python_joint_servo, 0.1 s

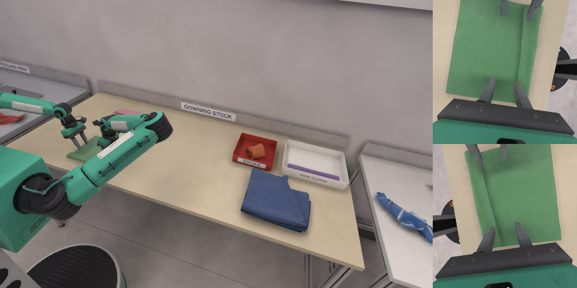R joints 111 30 -118 110 -70 52 -19, 524 -47 56, -2 31 -95, 100 -3 -3, 44. L joints 104 41 -110 111 -75 62 -27, 527 111 55, -4 -29 -96, -100 3 3, 42. Torso joints 530. Base. Camera -243 -822 901, 76 17 -62, 27 -96 7
right.servo_j([1.937, 0.527, -2.061, 1.918, -1.216, 0.903, -0.339])
right.gripper.move(0.044)
left.servo_j([1.814, 0.715, -1.912, 1.945, -1.301, 1.079, -0.470])
left.gripper.move(0.042)
torso.move(0.530)
base.move(0.000, 0.000, 0.000)

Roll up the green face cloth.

right.servo_j([1.984, 0.527, -2.078, 1.972, -1.302, 0.869, -0.266])
right.gripper.move(0.054)
left.servo_j([1.846, 0.736, -1.915, 2.007, -1.386, 1.046, -0.412])
left.gripper.move(0.054)
